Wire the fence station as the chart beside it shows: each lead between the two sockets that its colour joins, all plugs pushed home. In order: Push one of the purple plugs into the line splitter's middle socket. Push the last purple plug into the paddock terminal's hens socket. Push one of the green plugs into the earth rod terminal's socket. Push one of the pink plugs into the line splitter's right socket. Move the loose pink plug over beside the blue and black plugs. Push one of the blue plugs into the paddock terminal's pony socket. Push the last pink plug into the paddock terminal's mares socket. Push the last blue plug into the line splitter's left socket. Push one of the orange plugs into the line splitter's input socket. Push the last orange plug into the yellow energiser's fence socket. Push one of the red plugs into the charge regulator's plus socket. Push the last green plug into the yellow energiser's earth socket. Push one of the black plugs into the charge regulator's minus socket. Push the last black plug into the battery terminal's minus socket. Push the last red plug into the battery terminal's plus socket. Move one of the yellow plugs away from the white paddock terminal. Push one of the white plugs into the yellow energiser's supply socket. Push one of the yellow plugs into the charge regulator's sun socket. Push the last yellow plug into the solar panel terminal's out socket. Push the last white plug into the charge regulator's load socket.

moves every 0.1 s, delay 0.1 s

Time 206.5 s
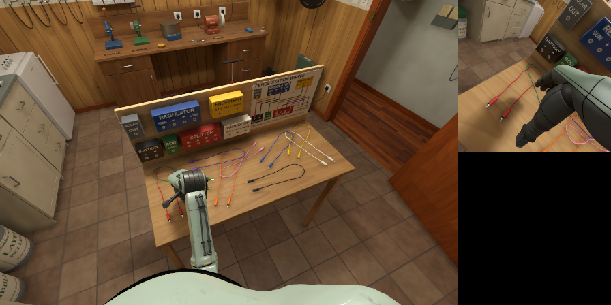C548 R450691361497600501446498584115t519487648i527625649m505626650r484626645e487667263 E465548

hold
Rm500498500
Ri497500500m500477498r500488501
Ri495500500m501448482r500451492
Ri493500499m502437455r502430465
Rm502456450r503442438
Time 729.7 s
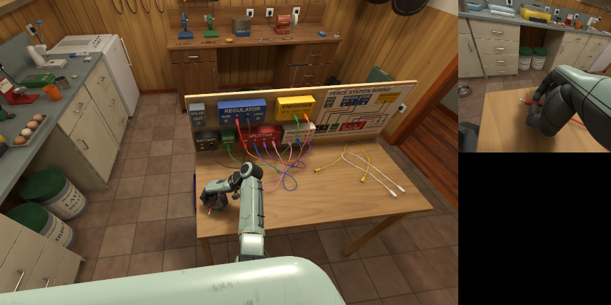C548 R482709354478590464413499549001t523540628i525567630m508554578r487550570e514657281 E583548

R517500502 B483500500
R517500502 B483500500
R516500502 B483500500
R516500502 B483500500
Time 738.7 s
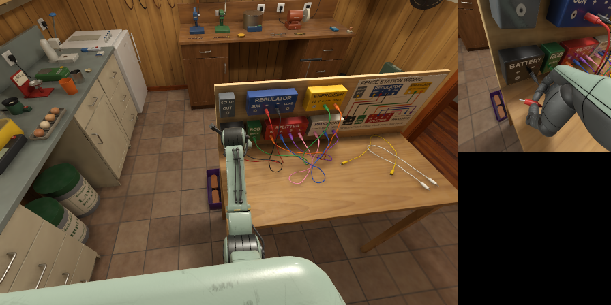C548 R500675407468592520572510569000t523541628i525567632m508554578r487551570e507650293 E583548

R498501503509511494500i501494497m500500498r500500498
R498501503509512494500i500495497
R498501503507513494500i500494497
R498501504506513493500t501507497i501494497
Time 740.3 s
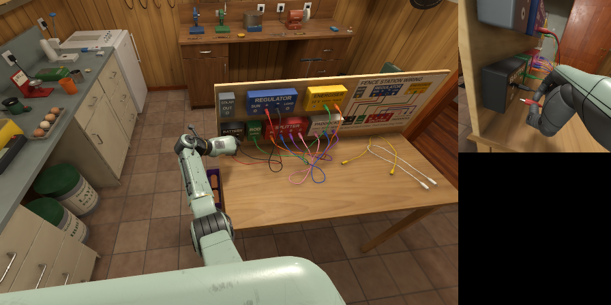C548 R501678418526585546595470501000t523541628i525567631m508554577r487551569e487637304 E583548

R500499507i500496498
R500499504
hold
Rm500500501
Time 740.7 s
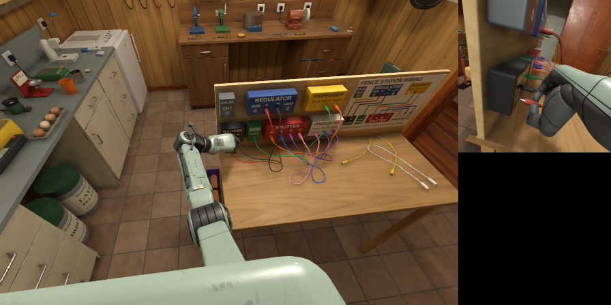C548 R501678421527585546595470500000t523541628i524567631m508554578r487551569e486633307 E583548

hold
hold
R500499500499500500500
R501499501
R501498501499500500500
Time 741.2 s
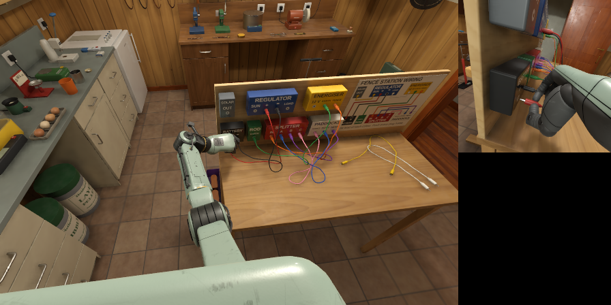C548 R501678421527585545595470500000t523541628i524567631m508554579r487551569e485633308 E583548

R500499501498500500500
hold
R500500501
R500500502
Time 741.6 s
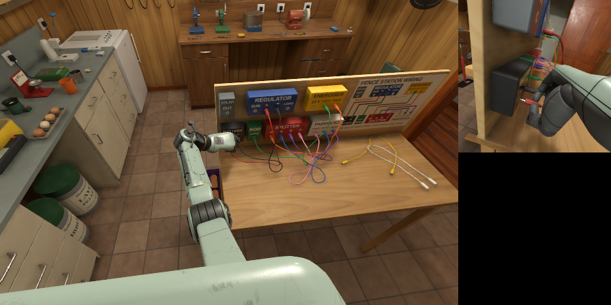C548 R501678422527586544595470500000t523541628i524567631m508554579r487551569e485631309 E583548

R499499502
hold
R499500501
hold
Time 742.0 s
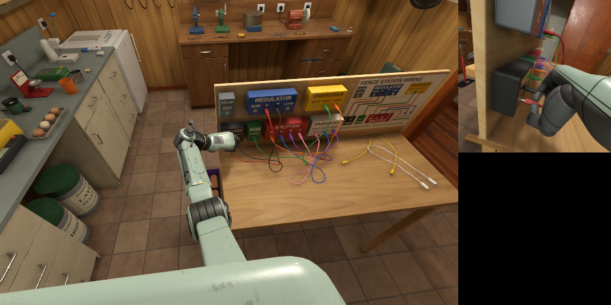C548 R501678422527586544595470500000t523541628i524567631m508554579r487551569e485630310 E583548

hold
hold
hold
R501499500t501505498i501495497m500500499
R501499501i501494497m500500498r500500499
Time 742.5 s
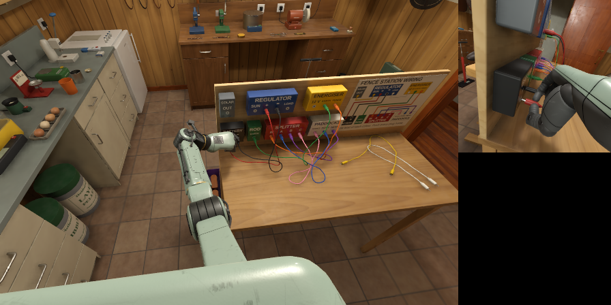C548 R501678423527586544595470500000t523541628i524567631m508554579r487551569e485630310 E583548

Rt501506498
R500499502r500501498
R500499503m500500499
Ri501493497
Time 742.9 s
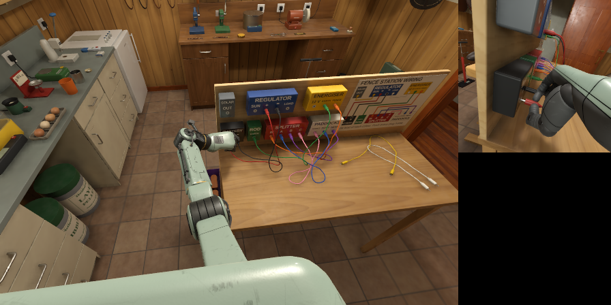C548 R501678423527586544595470500000t523541628i525567631m508554577r487551568e485630311 E583548

R500500502t502508497i502492496
R499500503t502509496i502491495
R499500503t502510495i502490494
Rt502511495i502489494
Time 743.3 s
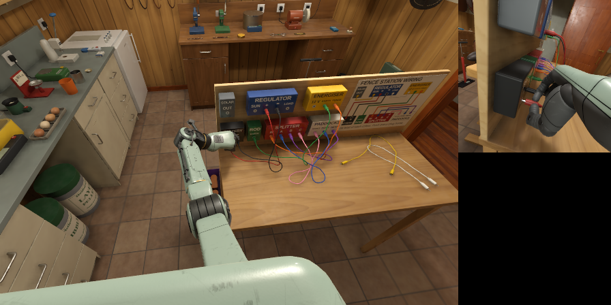C548 R501678424527586544595470500000t523541629i525566631m508554576r487552567e485628311 E583548

Rt502512494i502488493
hold
hold
Rt502511495i502490494
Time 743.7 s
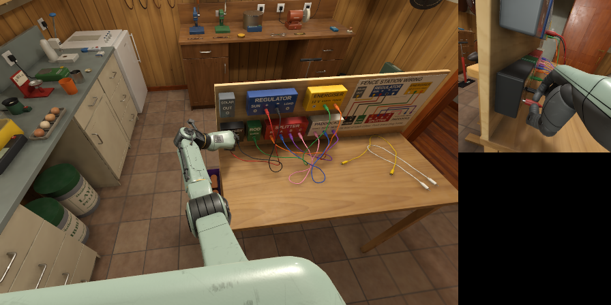C548 R501678424527586544595470500000t523541629i525566631m508554576r487552567e485628312 E583548

Rt502510496i502491495
Rt501504498i501496498
Rt500499500i499500500
Ri500501500
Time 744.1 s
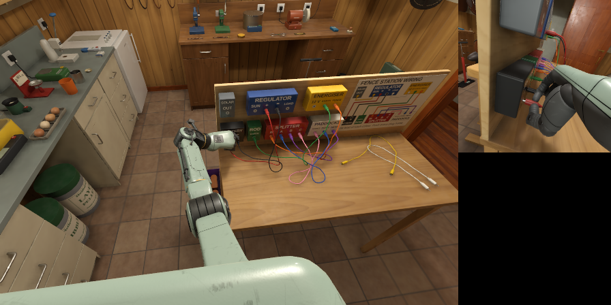C548 R501678424527586544595470500000t523541629i525566631m508554576r487552567e485628312 E583548

R500500501t500499500i500501500
Rt500499500i500501500
Rt500497500i499503500
Rt500494500i499508499m500499503r500499502
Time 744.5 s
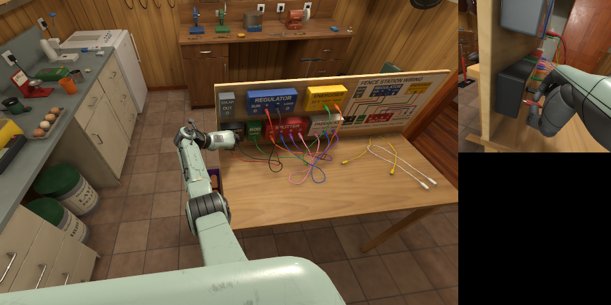C548 R501678424527586544595470500002t522540629i524568632m508554576r487552567e485628312 E583548

Ri499508499m500499507r500497507
Rt500498500m500498509r500497508
Rt500501500m500500507r500498508
Rt500502500m500500506r500499505
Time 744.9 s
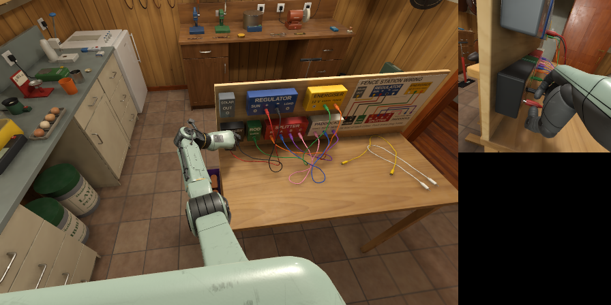C548 R501678424527586544595470500010t522535629i523576631m508552584r487549575e485628312 E583548

Ri500499500m500501504r500500503
R501500498501499500500r500500502
R501501496501498500500
R502502494501497500500
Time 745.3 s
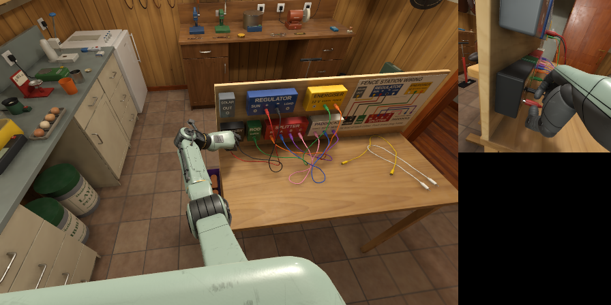C548 R501678424526586545595470501008t522537629i523576631m508552589r487548579e485629311 E583548

R502502494500497499500
R502502494500497499500
R501501495501497500500
R501502496
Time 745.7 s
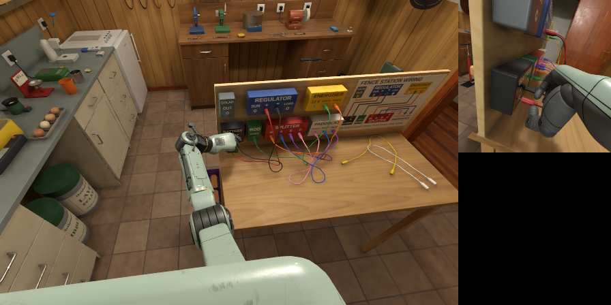C548 R501679421525585546595470506008t522537629i524576631m508553589r487548580e487635306 E583548

hold
hold
Ri500499500
R500501499t500504500i501495500
R500501499
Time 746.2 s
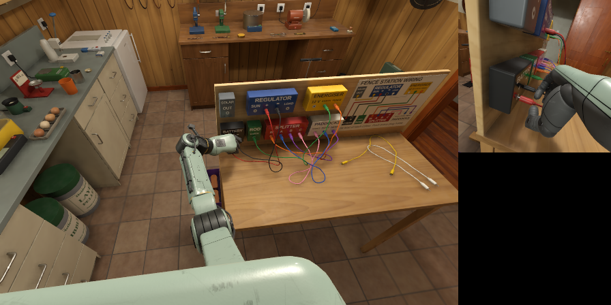C548 R502679421524585547595470506008t522537629i524575631m508553589r487548580e487637304 E583548

Ri501495500
Rt500502500i500495500
Rt500502500i500495500
Rt500503500i501495500
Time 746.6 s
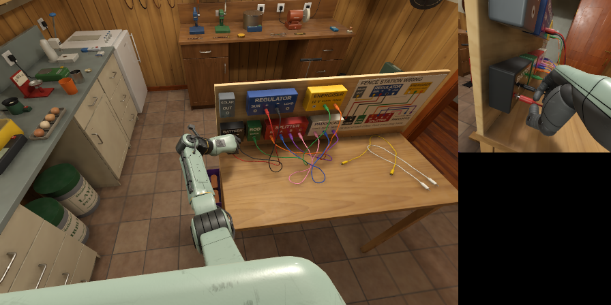C548 R502679421524585547595470506001t522541629i525569631m508553589r487548580e487637304 E583548

Rt500504500i501495500
Rt500501500i500499500
Rt500503499i500496498r500500499
Rt501507497i501493496m500500497r500500497
R499499501t501510495i502490494m500500496r500500496
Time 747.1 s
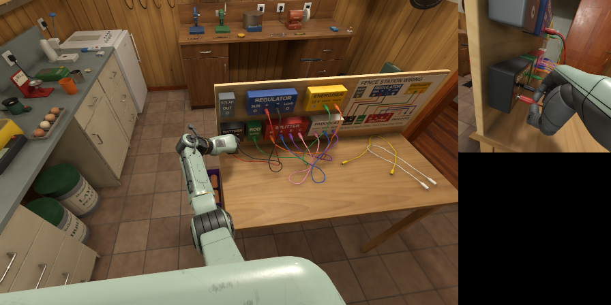C548 R502679421524585547595470506000t522543629i525565631m508553589r487548579e487637304 E583548

R499498502t501508496i502492495m500500496r500500496
R498499503t501507497i502493496m500500496r500500497
R498500505t501508497i501492496m500500496r500500497
R498500506t501509496i501491495m500500496r500500497
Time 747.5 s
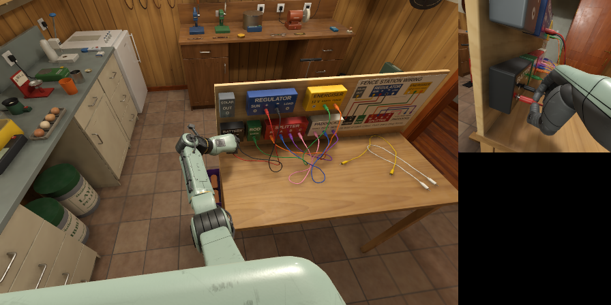C548 R501679421524585547595470506000t522544628i526564631m508553584r487548574e487637305 E583548

R498499506i502490494m500500496r500501497
R498499507t502510495i502489494m500500496r500501497
R498500508m500500497r500501497
R497500508m500501497
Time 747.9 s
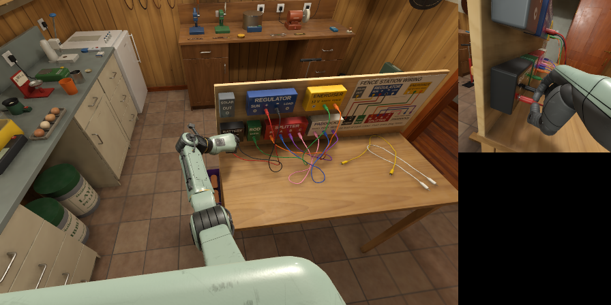C548 R501679422524585547595470506000t522544628i525564630m508553579r487549571e487635307 E583548

R497500507r500501498
hold
hold
R498500505r500502499
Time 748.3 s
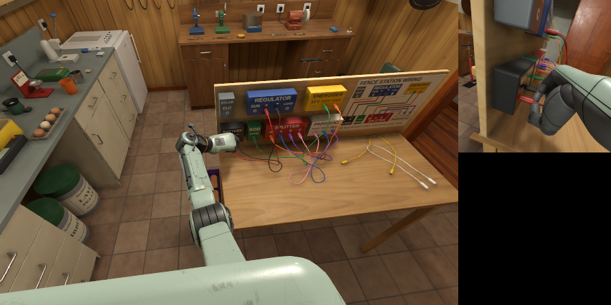C548 R501679424524585547595470506000t521544628i525564630m508554576r487550568e486634308 E583548

R499499503
R500499502
R500499500
R500499499
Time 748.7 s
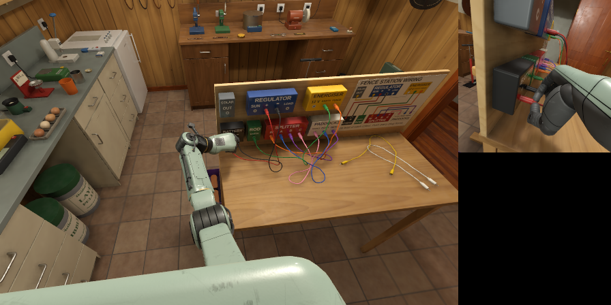C548 R501679423524585547595470506000t522544628i525564631m508554576r487552567e487635307 E583548

R500499498
hold
hold
R500499499
R500499500t501506496i501495496m500499503r500498503
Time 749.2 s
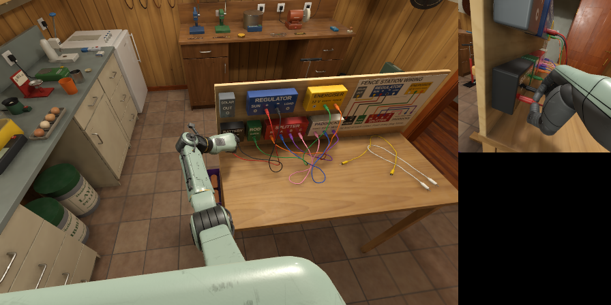C548 R501679422524585547595470506000t522544628i525564631m508554576r487552567e487636306 E583548

Rt500498500i499505499m500499507r500498506
Rt500493501i499511500m500499511r500497510
Rt500492501i499512500m500500509r500500508
Rt500494500m500500506r500499506
